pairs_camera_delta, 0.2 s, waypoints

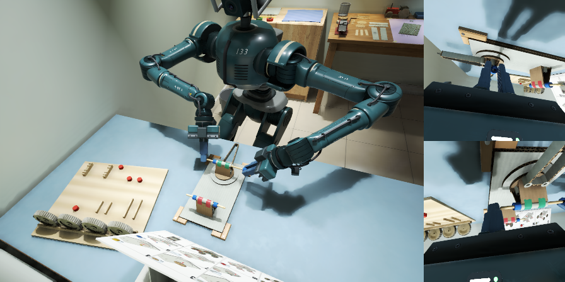R -30 64 867, -1 100 5, 99 2 -15, 0. L 121 101 813, -59 35 73, -40 66 -64, 14. Base. Camera 712, -9 -72 -69

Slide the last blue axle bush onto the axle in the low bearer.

R: position x=+0 y=+0 z=+0 rotation rx=+0.1 ry=+0.0 rz=+0.5 grip=+1 | L: position x=-1 y=-1 z=+0 rotation rx=-0.2 ry=+0.1 rz=+0.0 grip=-6 | base forward=+0 left=+0 turn_left=+0.0
